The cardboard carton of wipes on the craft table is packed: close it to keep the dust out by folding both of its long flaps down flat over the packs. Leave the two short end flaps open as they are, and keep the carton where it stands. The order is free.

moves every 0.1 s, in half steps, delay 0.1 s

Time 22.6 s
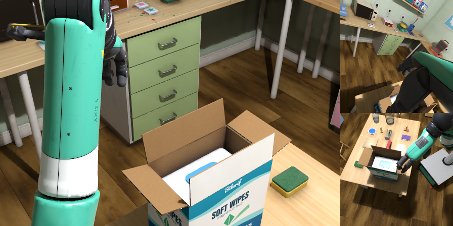C536 R471612416500600500513500599119t521487652i530630654m506630655

hold
R514506518500510500500
R534514549500524500500
R548528571503530501500
R554542582503532501500
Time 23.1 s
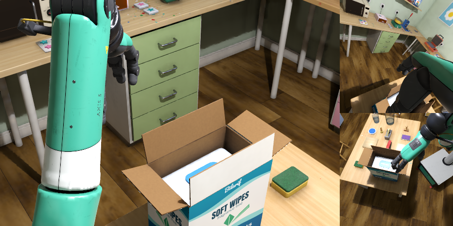C536 R477615426499600500528500596119t521486652i530630654m506630655

R557556585502534499500
R555562584504534499500
R551568579506534498500
R550570577506534498500
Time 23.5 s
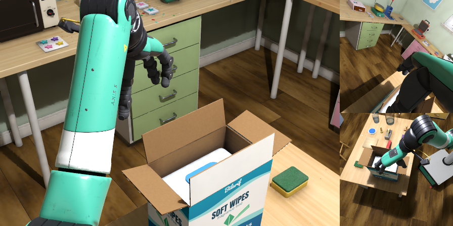C536 R490629444499600500552501586119t521486652i530630654m506630654

R549574575506534498500
R548578573506534498500
R541576561506534498500
R532568548506534498500
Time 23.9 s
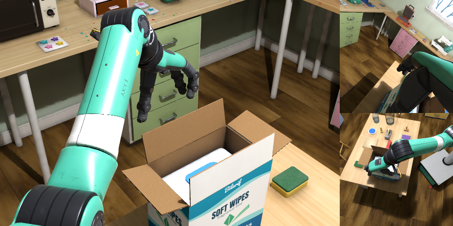C536 R501648460499600501574500567119t521486652i530630654m506630654

R518546529506524498500
R507518512506510498500
R501502502
hold
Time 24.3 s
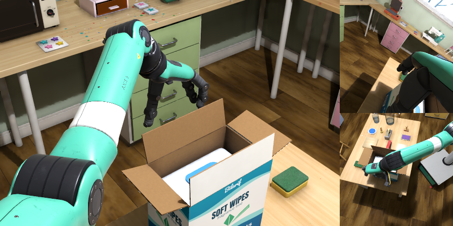C536 R503652463500600503579498561119t521486652i530630654m506630654

hold
R511502485
R530500462
R543502446
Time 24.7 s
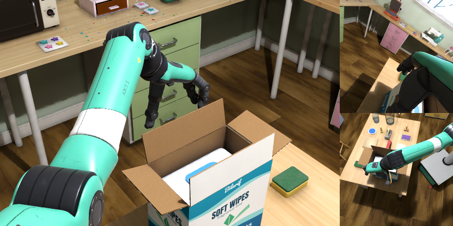C536 R507652458500600504579497561119t521486652i530630654m506630654

R544504444
R544512444
R542520444
R537530453
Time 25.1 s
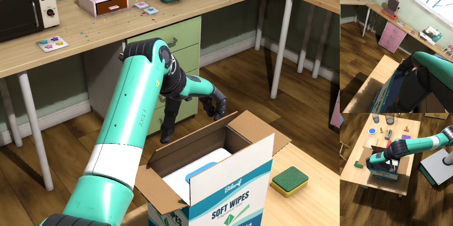C536 R516655445500600504579497561119t521486652i530630654m506630654

R526536468
R514532481
R507524491
R503516497
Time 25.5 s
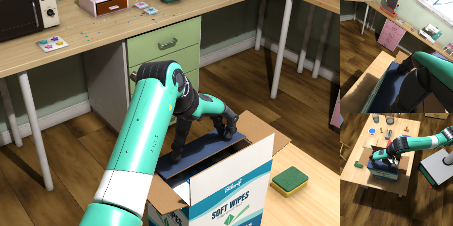C536 R519662442500600504579498561119t521486652i530630654m506630654

R501514497
R500510500
R500508500
R504486494
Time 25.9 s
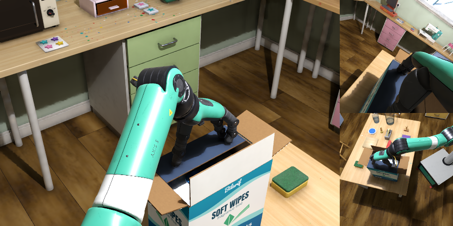C536 R519663442500600504579497561119t521486652i530630654m506630654

R509450486
R520418475
R531412460
R542424444
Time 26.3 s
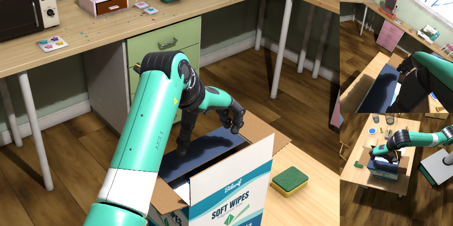C536 R524648436500600504579497561119t521486652i530630654m506630654

R550438431
R557462426
R557486428
R554510431
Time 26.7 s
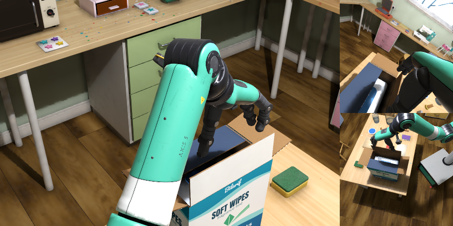C536 R535639420500600504579497561119t521486652i530630654m506630654

R548532438
R531548460
R509554490
R484546519
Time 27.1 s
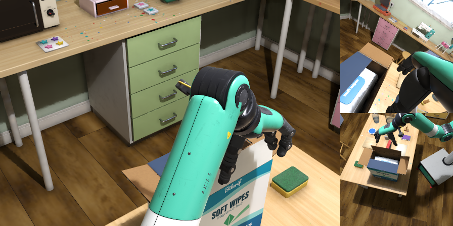C536 R542650412500600504579498561119t521486652i530630654m506630654

R466530544
R458520556
R456522556
R465528546
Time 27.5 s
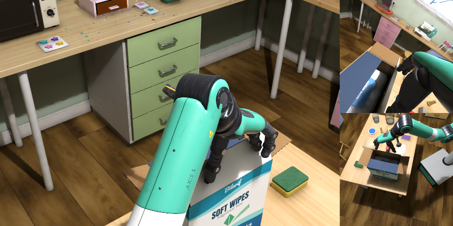C536 R534655422500600503579498561119t521486652i530630654m506630654

R476530531
R485530517
R490526508
R495518504
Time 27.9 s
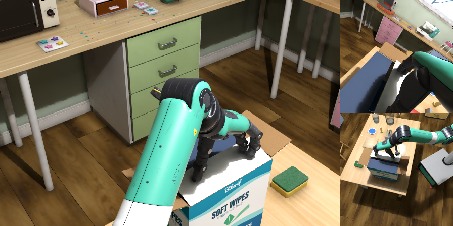C536 R530661427500600503579498561119t521486652i530630654m506630654

R498512501
R500510500
R500508500
R500508500
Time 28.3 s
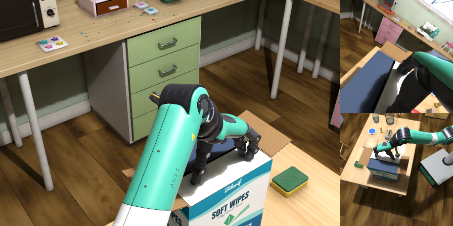C536 R530663428501600504579497561119t521486652i530630654m506630654

hold
hold
R500474500
R499438498
R497408488
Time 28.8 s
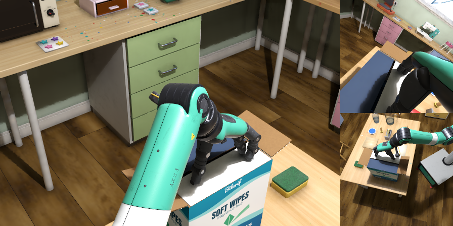C536 R530659428500600504579497561119t521486652i530630654m506630654

R493400477
R487406468
R486424465
R490458476
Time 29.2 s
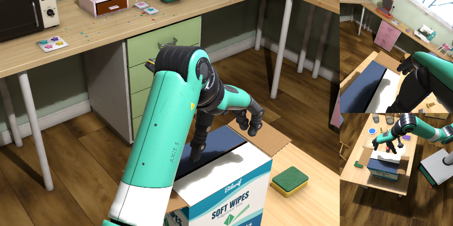C536 R527637421500600505579497561119t521486652i530630654m506630654

hold
hold
hold
R500498500
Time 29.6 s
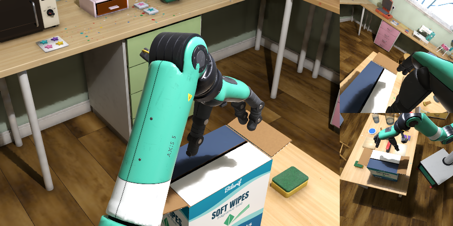C536 R527635420500600504579498561119t521486652i530630654m506630654

hold
hold
hold
hold
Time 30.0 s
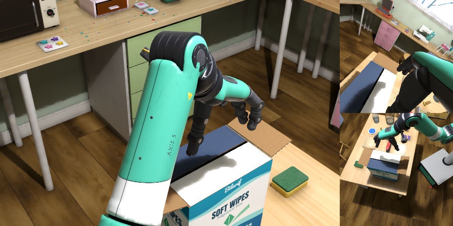C536 R527635420500600504579498561119t521486652i530630654m506630654

hold
hold
hold
hold
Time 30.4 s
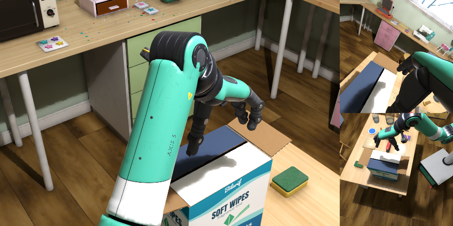C536 R527635420500600504579498561119t521486652i530630654m506630654

hold
hold
hold
hold
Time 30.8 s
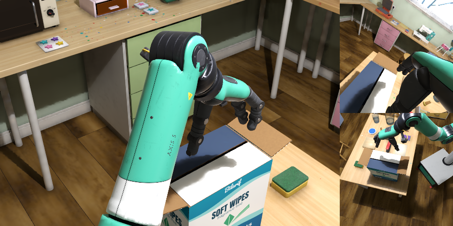C536 R527635420500600504579498561119t521486652i530630654m506630654

done
